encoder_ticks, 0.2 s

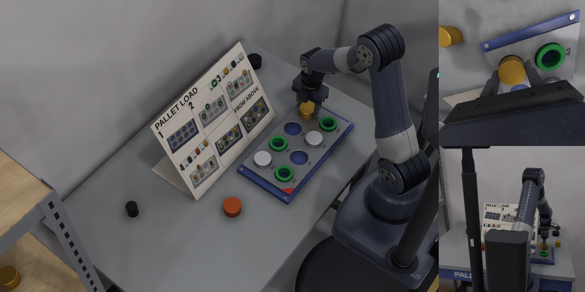R joints 18 35 98 0 48 -108, 451 -128 60, 0 0 -100, -100 0 0, 55. Torso joints 520. Base. Camera -164 996 1616, 39 -43 -81, -77 -63 -4
2255,2442,3158,2047,2591,819,55,520,0,0,2048

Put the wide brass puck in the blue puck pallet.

2255,2447,3159,2047,2586,819,36,520,0,0,2048
